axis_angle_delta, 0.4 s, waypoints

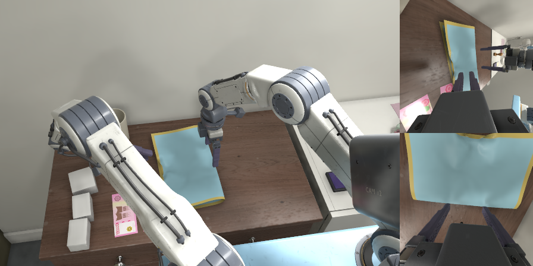R 740 89 59, 0 0 -100, 100 9 0, 79. L 724 289 103, 10 -79 -60, 2 -61 80, 14. Camera 75 224 942, 64 -9 -76, -15 -99 0

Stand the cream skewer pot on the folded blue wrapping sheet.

right position: -2.9 -6.4 8.1; rotation: -0.48 0.88 -0.07 0.2
left position: 2.9 1.4 5.1; rotation: 1.00 -0.05 0.00 19.8; gripper: 2.6
